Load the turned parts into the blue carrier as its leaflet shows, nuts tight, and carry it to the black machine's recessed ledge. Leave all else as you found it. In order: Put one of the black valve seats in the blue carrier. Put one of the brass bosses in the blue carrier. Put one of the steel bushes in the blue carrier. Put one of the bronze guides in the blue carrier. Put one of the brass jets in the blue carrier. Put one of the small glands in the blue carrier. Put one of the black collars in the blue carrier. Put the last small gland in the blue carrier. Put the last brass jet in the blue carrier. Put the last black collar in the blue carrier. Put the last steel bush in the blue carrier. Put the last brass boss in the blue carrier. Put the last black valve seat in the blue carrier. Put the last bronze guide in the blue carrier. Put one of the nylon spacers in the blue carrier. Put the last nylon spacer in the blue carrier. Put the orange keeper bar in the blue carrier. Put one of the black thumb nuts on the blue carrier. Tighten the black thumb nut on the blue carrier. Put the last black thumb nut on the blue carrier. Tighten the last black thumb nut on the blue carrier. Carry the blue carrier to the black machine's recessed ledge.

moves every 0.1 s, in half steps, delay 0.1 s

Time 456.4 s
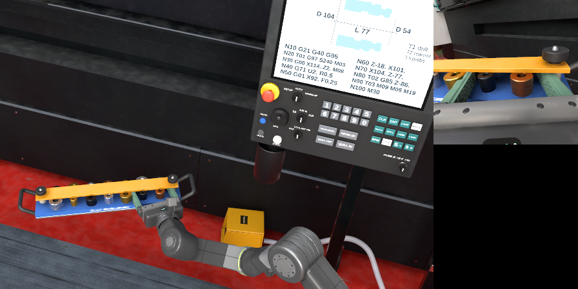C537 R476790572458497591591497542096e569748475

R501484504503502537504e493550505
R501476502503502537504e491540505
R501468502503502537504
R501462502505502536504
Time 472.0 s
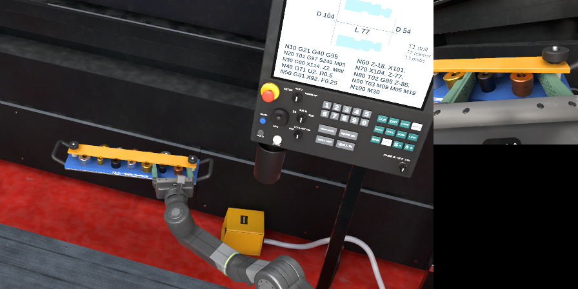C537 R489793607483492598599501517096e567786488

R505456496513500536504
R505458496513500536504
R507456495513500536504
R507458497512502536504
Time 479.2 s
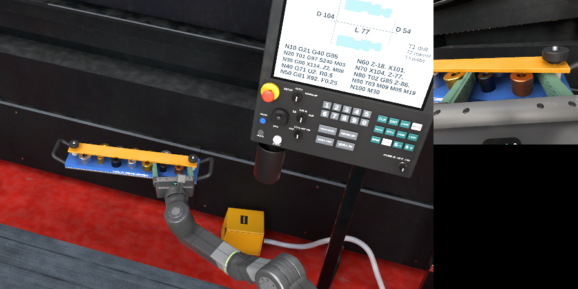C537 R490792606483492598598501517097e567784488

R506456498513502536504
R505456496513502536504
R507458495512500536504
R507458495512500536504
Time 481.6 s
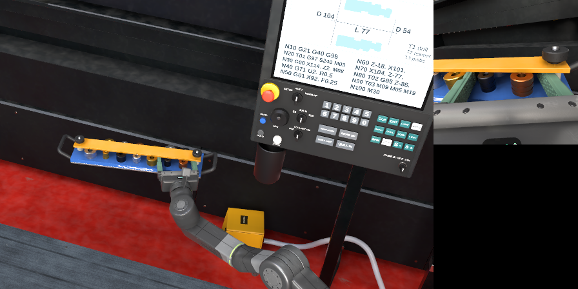C537 R493792614483492598598501517097e570784495

R505456496513502536504 B504490500
R507458495513500536504 B504490500
R507458495512500536504 B504490500
R506456498512500536504 B504490500
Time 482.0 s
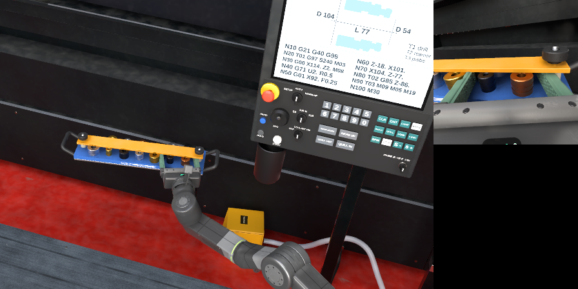C537 R495792618483492598599501517097e572785499

R506456498513502536504 B504490500
R507458495513500536504 B504490499
R507460495513500534504 B504491499
R507456497513500534504 B504491500
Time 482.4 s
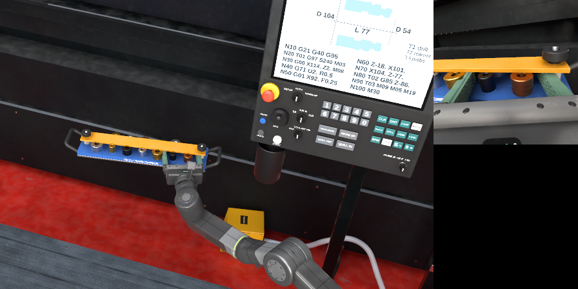C537 R497792623483492598599501517097e574785504

R507456495512502536504 B504491500
R507456495512500536504 B503492500
R505456496513500536504 B503493500
R504456499513500536504 B503493500
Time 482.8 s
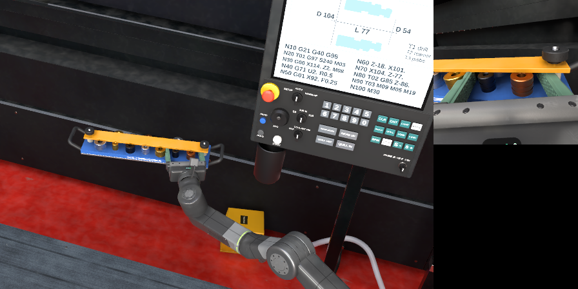C537 R499792626483492598599501517097e576784507

R504460499513502536504 B503494500
R506460498513502536504 B502495500
R505456496513500536504 B502495500
R504454494513500536504 B502496500
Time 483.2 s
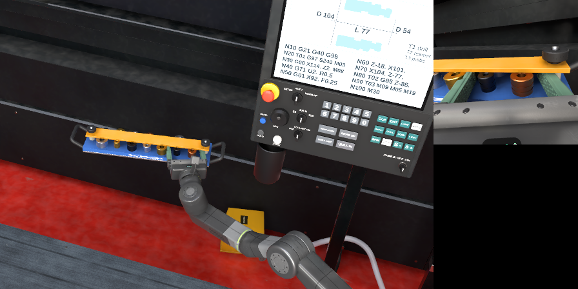C537 R499792629484492598599501516097e576786510

R507456495512500536504 B501497500
R507460495512502536504
R506458498513500536504 B500499500
R506458498513500536504
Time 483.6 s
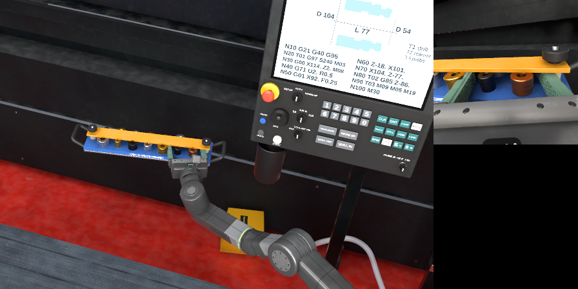C537 R500792630484492598599501516097e577785511

R505456496513500536504 B501499500
R505456496513502536504 B501498500
R506456498512502536504 B501497500
R507458497512500536504 B501496500
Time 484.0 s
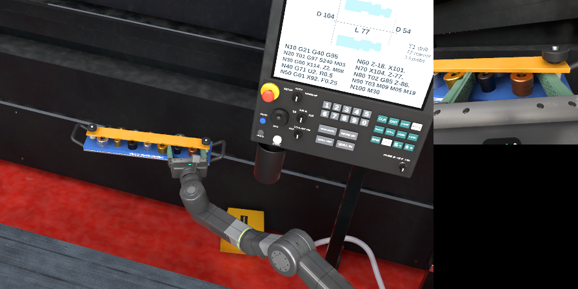C537 R500792631484492598599501517097e577785512

R507456495513500536504 B502496500
R507456495513500536504 B502495500
R505458496513502536504 B503494500
R507458497513502536504 B503493500
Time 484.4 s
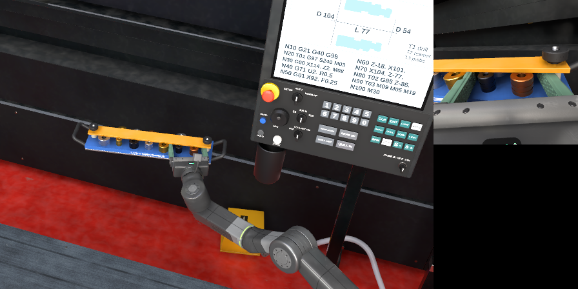C537 R501792632483492598599501517097e578784514

R507458497512500536504 B503492500
R507458497512500536504 B503492500
R506454498513500536504 B504492500
R505458496513502536504 B504491500
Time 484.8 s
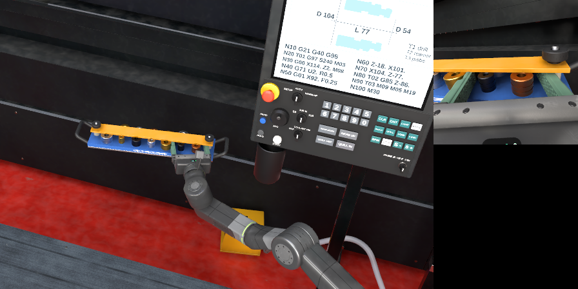C537 R502791636483492598599502517097e580784517

R505458496513502536504 B504490500
R506458498513502536504 B504490500
R507456497513500536504 B504490500
R507458495512500536504 B504490500
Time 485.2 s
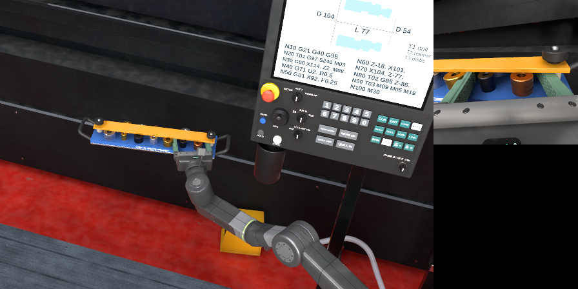C537 R504792640484492598599501516097e581786521

R505456496513500536504 B504490500
R505456496513500536504 B504491500
R507458495513500536504 B504491500
R507456495512500536504 B504490500
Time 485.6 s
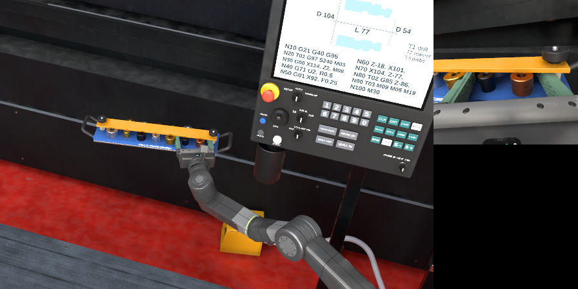C537 R506792644483492598599501517097e583785525

R506456498512502536504 B504490500
R506456498513502536504 B504491500
R505460496513502536504 B504492500
R505458496513500534504 B503493500
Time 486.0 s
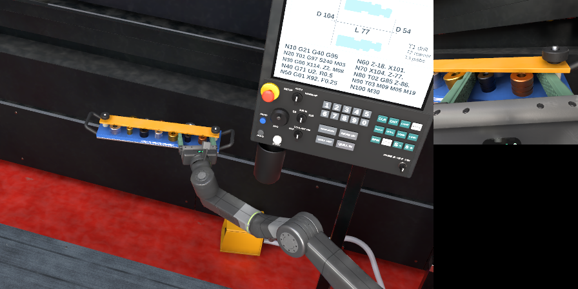C537 R508792648484492598599501516097e584786529

R507458495513500536504 B503493500
R507458495513500536504 B502493500
R506456498512500536504 B502494500
R507458497512500536504 B502495500
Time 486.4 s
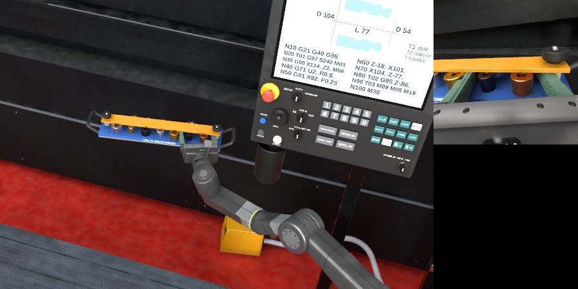C537 R509792651483492598599501517097e586785532

R507456495513500536504 B502496500
R505456496513502536504 B501497500
R504456499513502536504 B501498500
R505458496513500536504
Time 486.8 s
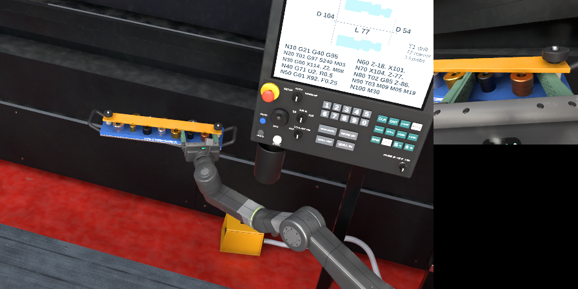C537 R510791653484492598599501516097e587785534

R507458495513500536504
R507456495512500536504
R506458498512500536504 B501499500
R506456498513500536504 B501497500
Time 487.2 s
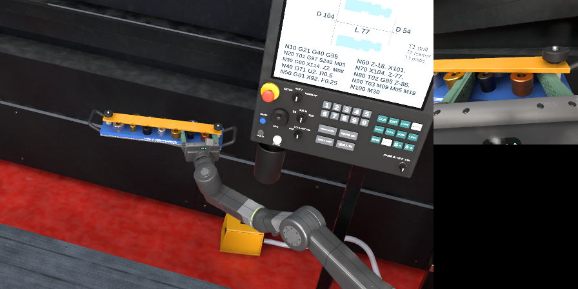C537 R510792653483492598599501517097e587784534

R506458498513502536504 B501496500
R507458497513502536504 B502495500
R505458496513502536504 B502495500
R505456496512500536504 B503494500
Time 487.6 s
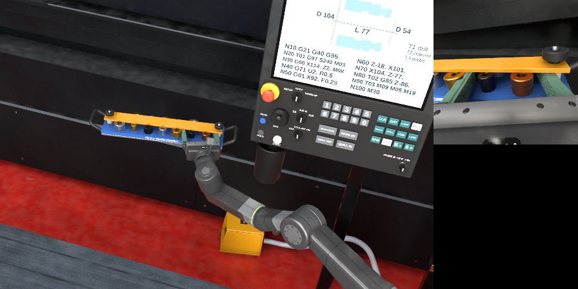C537 R510792655483492598599501517097e588785536

R505458496512500536504 B503493500
R506454498513500536504 B503493500
R506458498513502536504 B503492500
R507458495513502534504 B503492500
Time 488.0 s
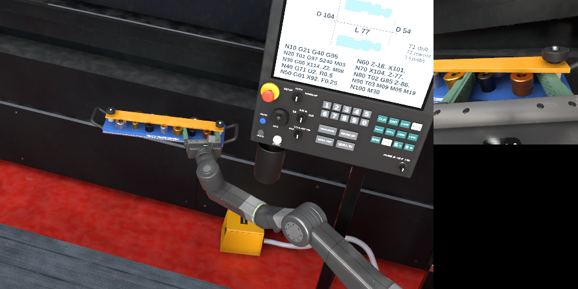C537 R512792658483492598599501517097e589785539

R507458495513500536504 B504491500
R506456498513500536504 B504491500
R504456500512500536504 B504490500
R507458495512502536504 B504490500
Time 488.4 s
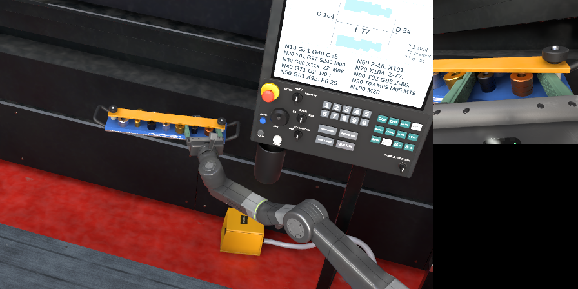C537 R513791662483492598599501517097e590785543

R507458495513502536504 B504490500
R505456496513500536504 B504490500
R505458496513500536504 B504490500
R506456498513500536504 B504490500
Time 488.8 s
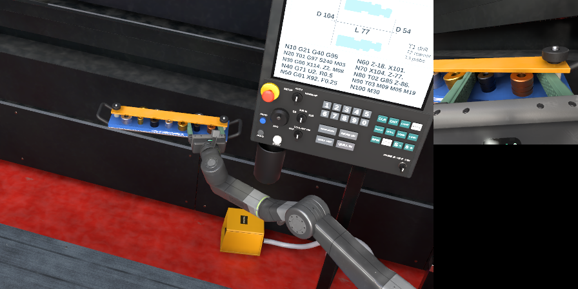C537 R515792666483492598599501517097e592785547

R506456498512502536504 B504490500
R507456497512502536504 B504491500
R507458495513500536504 B504491500
R504458494513500536504 B504492500
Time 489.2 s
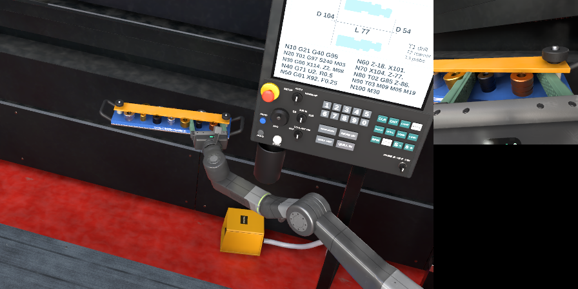C537 R517792670484492598599501516097e594786551

R505458496513500536504 B503492500
R507456495513500536504 B503493500
R507456497513500536504 B503493500
R506456498512502536504 B503494500
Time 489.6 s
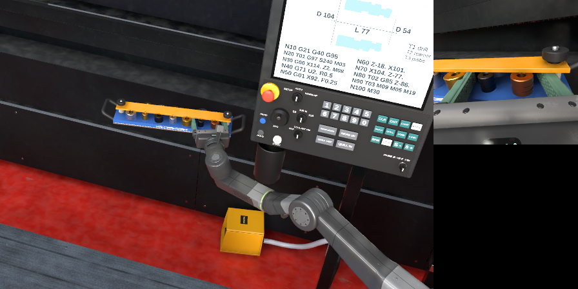C537 R518792673483492598599501517097e596784554

R506460498512502536504 B502495500
R507458495513500536504 B501496500
R504456494513500536504 B501497500
R505456496513500536504
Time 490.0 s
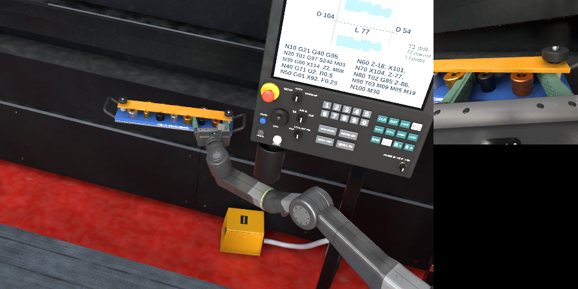C537 R519792675483492598599501517097e596785557

R505458496513500536504 B501499500
R507458495513500534504
R507456497513502536504 B501499500
R507456497512502536504 B501497500
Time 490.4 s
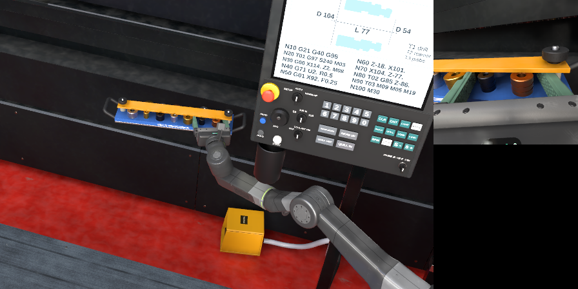C537 R519792675483492598599501517097e597784557

R507458497512500536504 B502495500
R506458498513500536504 B502494500
R504456499513502536504 B503493500
R505458496513502536504 B503492500
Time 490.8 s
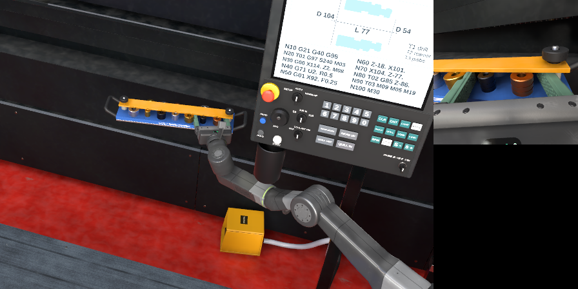C537 R520791678483492598599501517097e597785559

R507458495513500536504 B504491500
R509458495512500536504 B504491500
R507456497512500536504 B504491500
R506458498513500536504 B503491500
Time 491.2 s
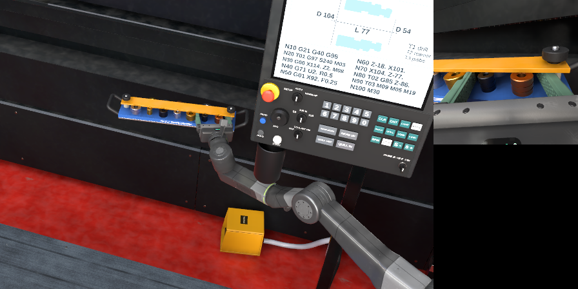C537 R522792682483492598599501517097e599785563

R505456496513502536504 B503491500
R507458495513502536504 B503492500
R507458495513500536504 B503493499
R507458495513500536504 B503494500
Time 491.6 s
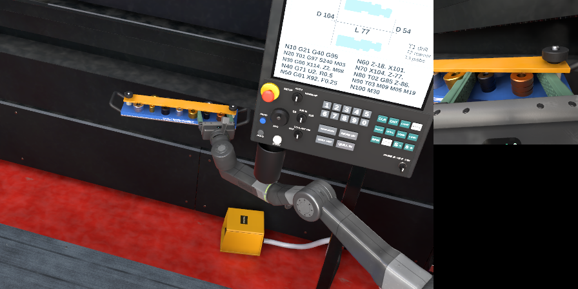C537 R523792685484492598599501516097e600786566

R507456497512500536504 B502496500
R505456496512500536504 B501498500
R505456496513500536504
R503456497513502536504
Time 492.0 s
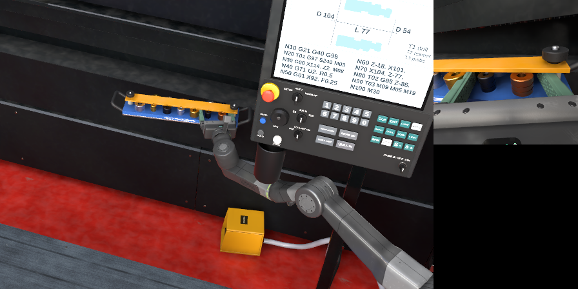C537 R524792687483492598599501517097e602784568

R505458496513502536504 B502500499
R507458495513500536504 B503501497
R507458497513500536504 B504502497
R508456499512502536504 B504502496
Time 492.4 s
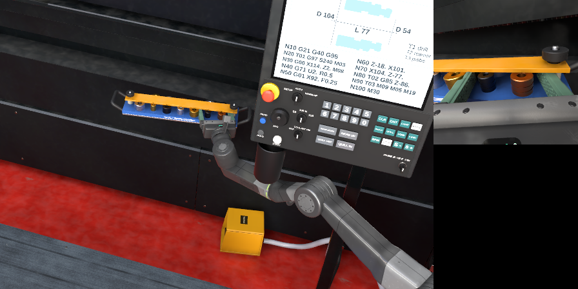C537 R524792688483492598599501517097e601784569

R505458496512502536504 B506502495
R505456496513500536504 B507503494
R506456498513500536504 B507503494
R506456498513500536504 B507503494
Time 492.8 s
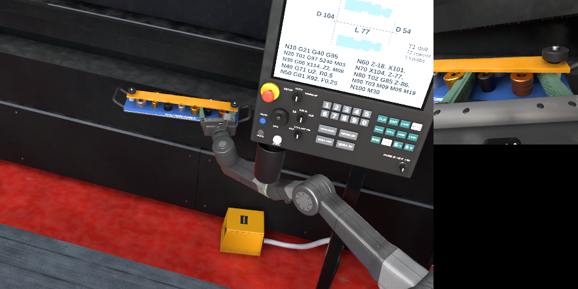C537 R525792692485492599599502515097e600785571

R507456497513502536504 B508504493
R505458496513502536504 B509504492
R505458496513502536504 B510504492
R505458496515500533504 B510504492
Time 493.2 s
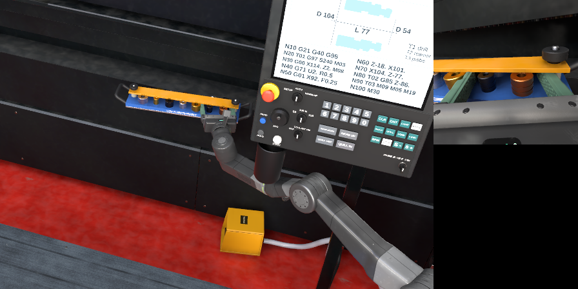C537 R526792697488492599599502512097e598785574

R507456495515500533504 B510504492
R507458495515500535504 B510504492
R507456495514500537504 B510504492
R505456496513502536504 B510504492
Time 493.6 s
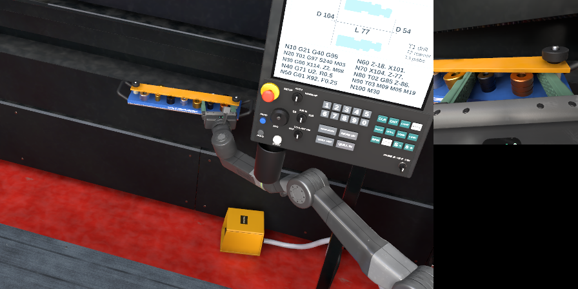C537 R527792702490492599599501510097e597785578

R505456496515502535504 B509504492
R505460496515500535504 B509504492
R507458495515500535504 B508504493
R506454498515500535504 B508503493
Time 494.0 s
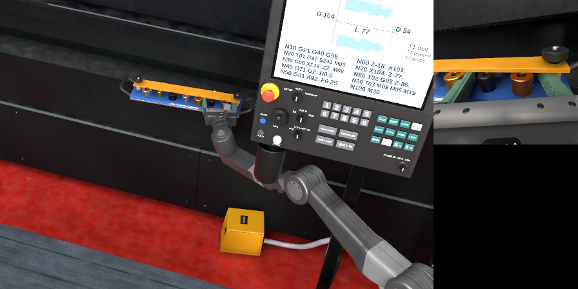C537 R528792708492492599600501508097e595785582

R505456496515502535504 B507503494
R506458498515502535504 B507503494
R504458494517500534504 B506502495
R504458494517500534504 B505502496
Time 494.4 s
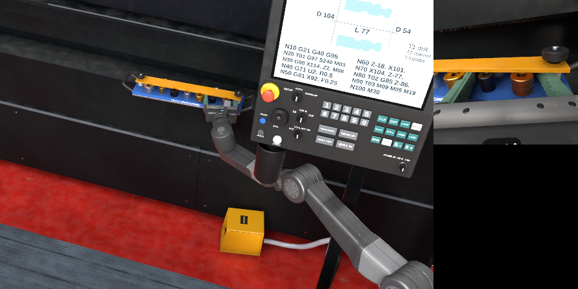C537 R529792712495492600600502505097e593786585

R505456496517500534504 B504502497
R505458496517500534504
R507458495517500532504 B502500499
R507458495517500532504
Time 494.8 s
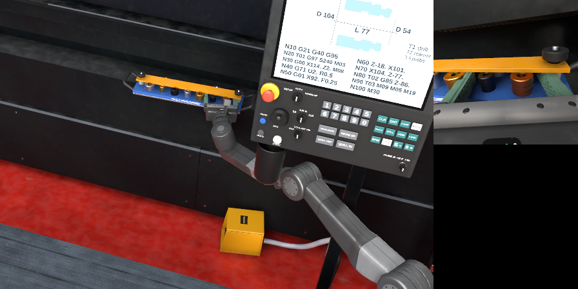C537 R530792714495492600600501505097e593785587

R506456498517500534504 B501501499
R505456496517502534504 B502501498
R505456496517502534504 B504502496
R507458495515500535504 B505502495
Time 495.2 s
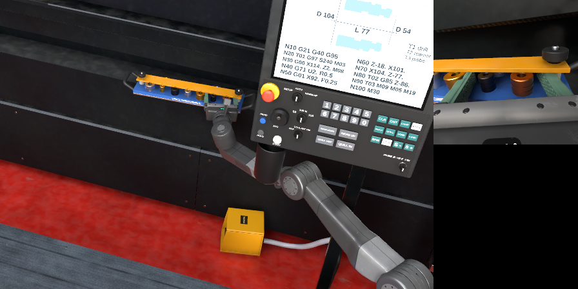C537 R530791715496492600600501505097e592785588

R507460495517500534504 B507503494
R505456496517502534504 B508503494
R504458499517502534504 B509504493
R507458495517500534504 B509504492
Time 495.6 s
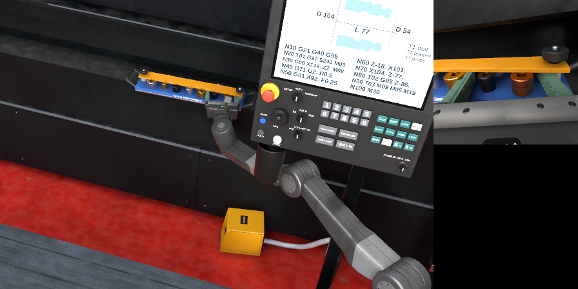C537 R531792719497492600600501503097e591785591

R506456493517500534504 B509504492
R507456495517502534504 B509504492
R505458496519502533504 B509504493
R505460496518500532504 B508503493
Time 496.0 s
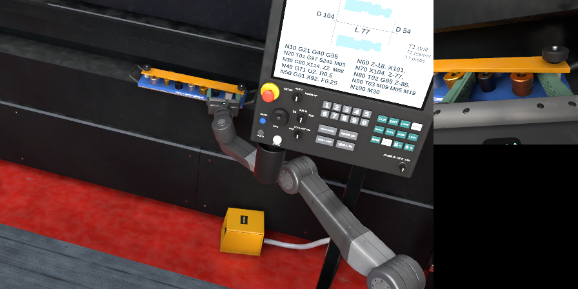C537 R533791724500492600600502500097e590785594

R504458494518500532504 B507502494
R507456495517500534504 B505502496
R507456495517500534504 B503502497
R504456494519500533504 B502501498
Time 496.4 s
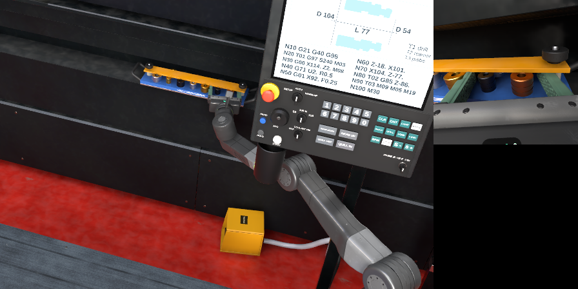C537 R534792728501492600600501499097e589785597

R502456495521500533504
R505458496519500533504
R505458496518502532504
R506456498518502532504
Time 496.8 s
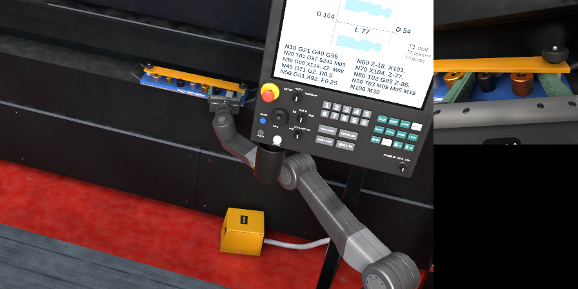C537 R534792728501492600600501499097e589784598

R507458495519500533504
R506458493519500533504
R505454496519500533504
R505458496519502533504
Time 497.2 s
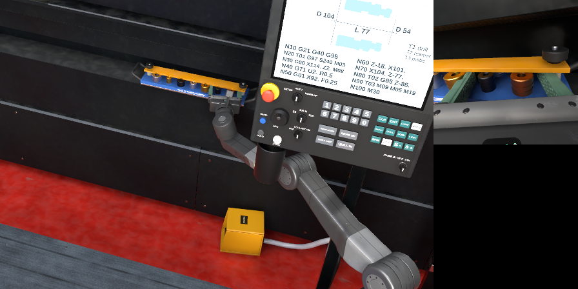C537 R534791728501492600600501499097e589784598

R505458496519500533504
R504458494519500533504
R504456494518500532504
R505456496518502532504
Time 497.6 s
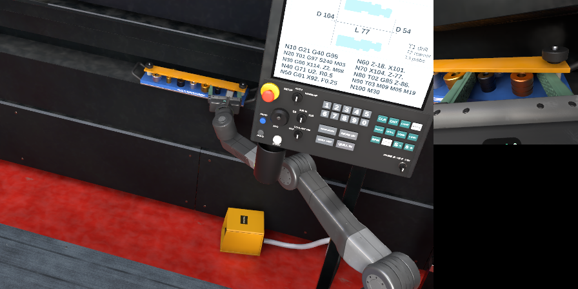C537 R534792728501492600600502499097e589784598

R506458498519502533504
R505458496519500533504
R504456494521500533504
R505456496521500533504
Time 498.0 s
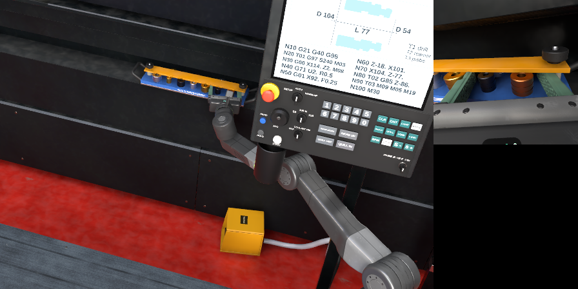C537 R535792728501492600600501499097e589785598

R505458496519502533504
R507458495518502532504
R506456493518500532504
R505458496519500533504
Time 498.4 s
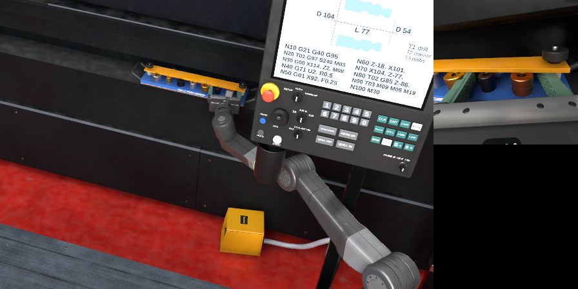C537 R534792728502492600600501498097e589786598

R506456498519500533504
R505460496519502533504
R504456494518500532504
R504456494519500533504
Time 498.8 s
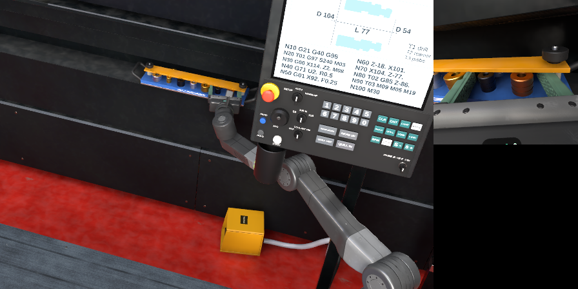C537 R534792728502492600600501498097e589786598

R507456495519500533504
R507458497519502533504
R505458496518502532504
R504458494518500532504
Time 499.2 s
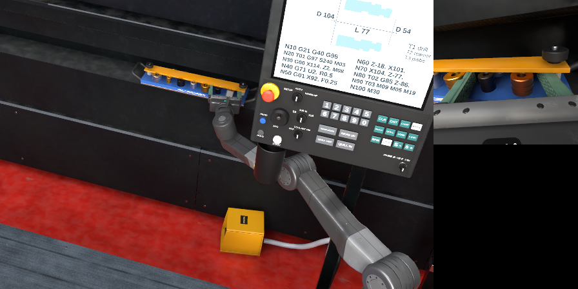C537 R535792728502492600600501498097e589785598

R504456494519500533504
R506454498519500533504
R506458498519502533504
R505460496521502533504
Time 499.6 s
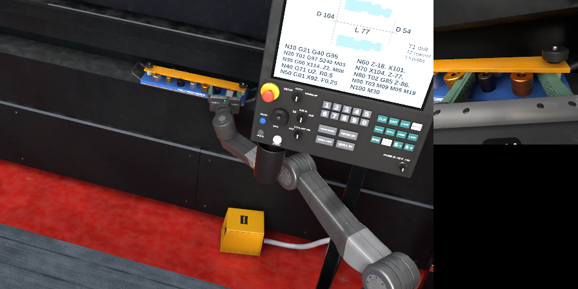C537 R535791728501492600600501499097e589784598

R504458494521500533504
R504456494518500532504
R505454496518500532504
R505458496519502533504
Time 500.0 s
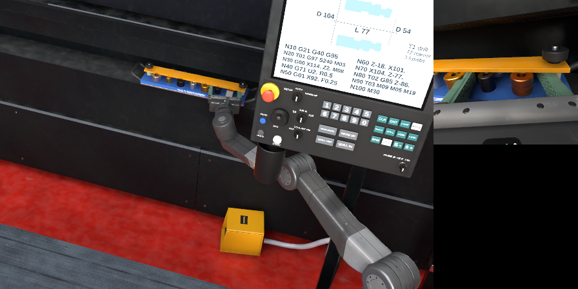C537 R534791728501492600600501499097e589785598

R505458496519500533504
R506458493519500533504
R507456495519500533504
R506456498519502533504
